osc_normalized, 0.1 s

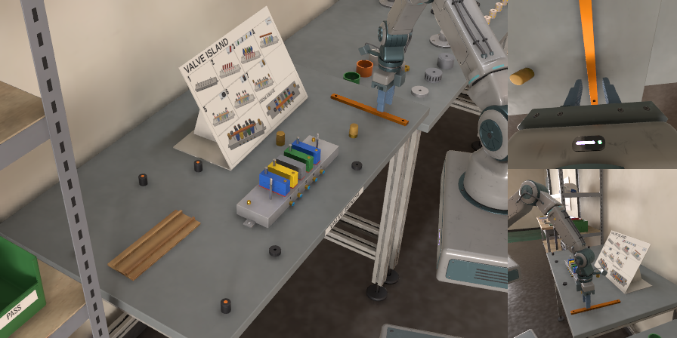R 334 -492 43, 0 0 -100, -38 -92 0, 38. Base. Camera 297 1271 1148, 18 -77 -62, -97 -23 0

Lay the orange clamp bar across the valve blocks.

[-0.003, 0.002, -0.017, 0.000, 0.000, 0.000, 0.30, 0.000, 0.000, 0.000]
